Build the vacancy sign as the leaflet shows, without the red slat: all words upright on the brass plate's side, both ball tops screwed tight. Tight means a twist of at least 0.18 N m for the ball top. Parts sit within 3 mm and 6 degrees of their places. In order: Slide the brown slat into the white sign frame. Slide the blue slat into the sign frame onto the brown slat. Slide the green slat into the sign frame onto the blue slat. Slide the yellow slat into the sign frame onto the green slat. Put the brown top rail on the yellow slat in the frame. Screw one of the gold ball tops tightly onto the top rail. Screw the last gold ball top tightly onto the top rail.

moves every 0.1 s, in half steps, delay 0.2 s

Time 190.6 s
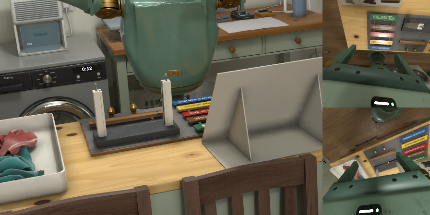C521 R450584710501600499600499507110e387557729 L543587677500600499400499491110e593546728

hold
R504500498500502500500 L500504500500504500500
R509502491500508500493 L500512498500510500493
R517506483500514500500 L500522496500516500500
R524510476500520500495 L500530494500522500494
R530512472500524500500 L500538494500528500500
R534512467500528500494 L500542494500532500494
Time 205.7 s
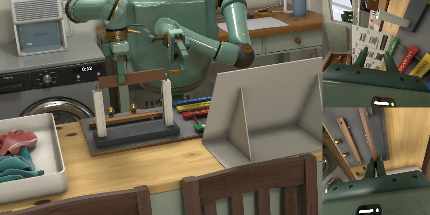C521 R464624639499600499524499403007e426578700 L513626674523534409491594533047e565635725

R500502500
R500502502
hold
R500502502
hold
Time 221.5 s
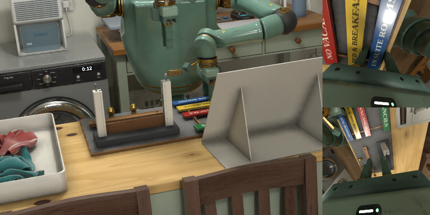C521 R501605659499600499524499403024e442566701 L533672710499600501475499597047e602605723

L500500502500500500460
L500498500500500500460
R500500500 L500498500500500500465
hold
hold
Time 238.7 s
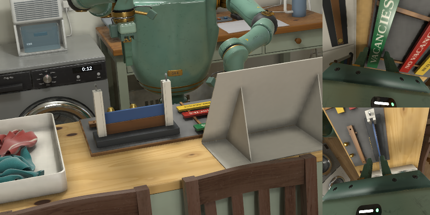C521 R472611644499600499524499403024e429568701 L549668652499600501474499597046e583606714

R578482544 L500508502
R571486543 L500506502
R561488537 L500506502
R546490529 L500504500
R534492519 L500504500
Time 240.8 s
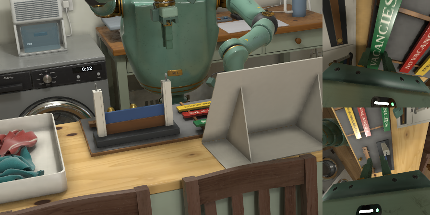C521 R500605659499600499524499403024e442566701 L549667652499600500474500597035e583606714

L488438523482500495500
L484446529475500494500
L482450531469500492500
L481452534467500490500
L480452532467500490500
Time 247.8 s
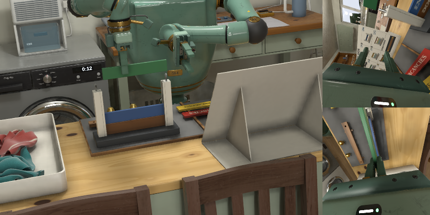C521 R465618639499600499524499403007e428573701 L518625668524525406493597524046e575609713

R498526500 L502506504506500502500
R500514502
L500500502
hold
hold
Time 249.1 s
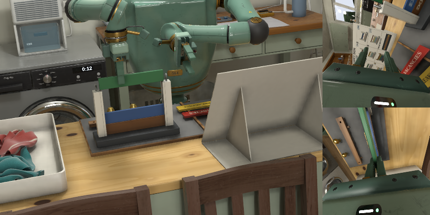C521 R463625639499600499524499403007e425577700 L518627669524531408492595530046e576610713

R500502502
R500502500
R500504500
R500504502
R500506502
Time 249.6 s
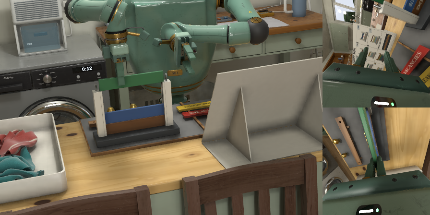C521 R463626639499600499524499403007e425578700 L518627669524531408492595530046e576610713

R500504502
hold
hold
R500500502 L504504504506500502500e506492498
R500504502 L510510505512500503500
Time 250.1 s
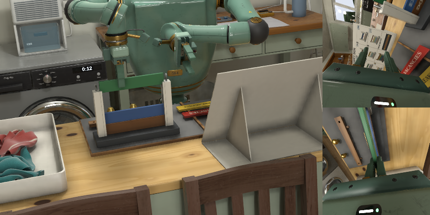C521 R463627639499600499524499403007e425579700 L518627669524531408492595530046e576610713

R500506500 L519514509518500505500
R500508500 L523520510525500506500
R500510502 L527524514529500508500
R500512502 L529526516533500510500
R500512502 L529526516533500510500
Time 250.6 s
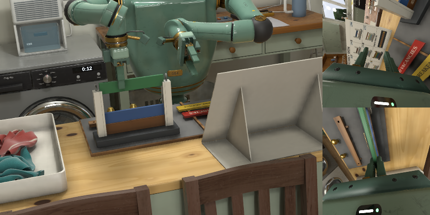C521 R463629639499600499524499403007e425580700 L522630671522544413489590543046e580609714

R500512500 L529526516533500510500
R500512500 L529526516535498509500
R502512502 L529526516535498509500
R500512502 L529524518533500508500
R500514502 L530524520533500508500
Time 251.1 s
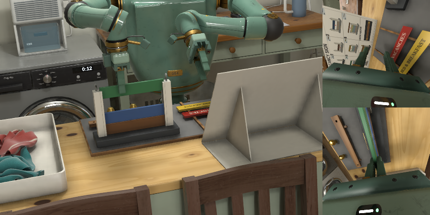C521 R463632639499600499524499403007e425582700 L529638675517570431482571568046e590608717

R500514502 L526526522533500510500
R500512502 L520526525533500510500
R500512500 L512526529535500509500
R500512500 L505528534535500509500
R500512502 L499530536533500510500
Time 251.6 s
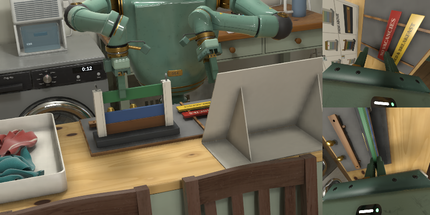C521 R463636639499600499524499403007e424584700 L536645681511589456477545586046e598609721

R500512502 L499530538533500510500
R500512502 L499530538533500508500
R500512502 L499530536533500508500e501518508
R500510502 L498534530525500506500
R500508500 L500536520516500505500
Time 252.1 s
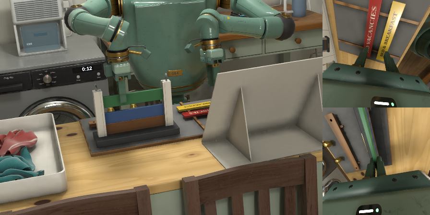C521 R463640639499600499524499403007e424586700 L537653691503599486475514596046e601610723

R500508500 L501534512
R500506502 L500526504504500502500
R500502502 L498514502
hold
L500500502
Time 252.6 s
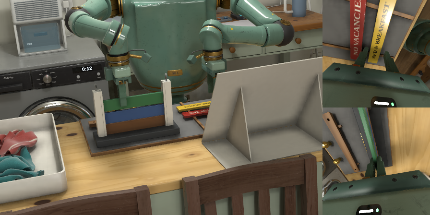C521 R463643639499600499524499403007e424587700 L536662696499600501475499597046e601617726

hold
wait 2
R500502502
hold
R500502500
R502502500
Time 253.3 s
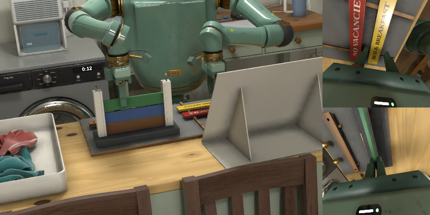C521 R463643639499600499524499403007e424588700 L536663696499600501474499597046e600617726

R502502502
R500502502
R500504502
hold
R500498500
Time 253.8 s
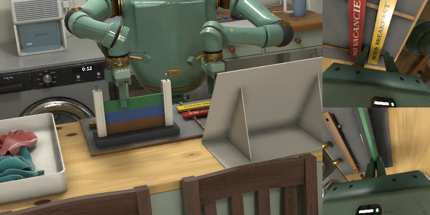C521 R463644639499600499524499403007e424588700 L536663696499600501474499597046e600617726

hold
R500500502
hold
hold
hold
R502500502500500500517
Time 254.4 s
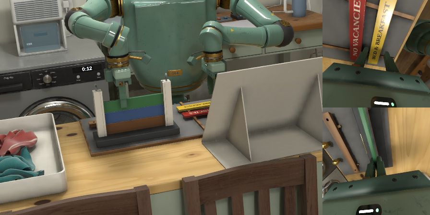C521 R463644639499600499524499403007e424588700 L536663696499600501474499597046e600617726

hold
hold
hold
R498498500
hold
hold
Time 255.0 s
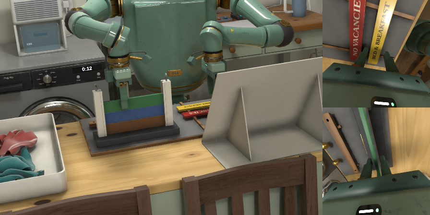C521 R463644639499600499524499403024e424588700 L536663696499600501474499597046e600617726

hold
R500482502 L500500502
R500464502 L500502502
R500446502 L500506502
R500432502 L500508500
R500418502 L498508500
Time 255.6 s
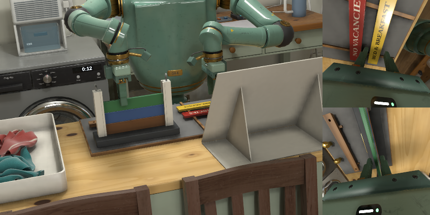C521 R463640639499600498524499403024e424586700 L536663696499600501474499597046e600617726

R502412502 L500508500
R506414504500500502500 L500510502
R517422511 L500510502
R540442523 L500510502
R561464535 L500510500
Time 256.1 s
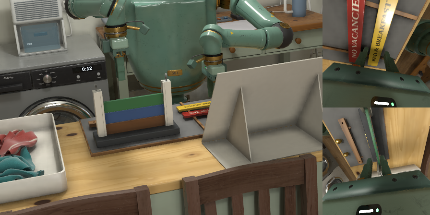C521 R464619639499600498524499403024e426573701 L536666696499600501475499597046e600619727

R573476542 L500510500
R580482546 L502510500
R582482548 L500510502
R580482546e534498497 L500510502e500502502
R573486542 L500508502e498510504
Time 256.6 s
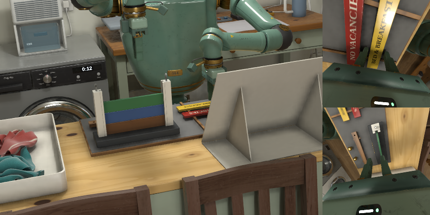C521 R480609648498600498524499403024e432567701 L536669696499600501475499597046e600621728

R563488537 L500508500
R548490528 L500506500
R534492519 L500502500
R517496511
hold
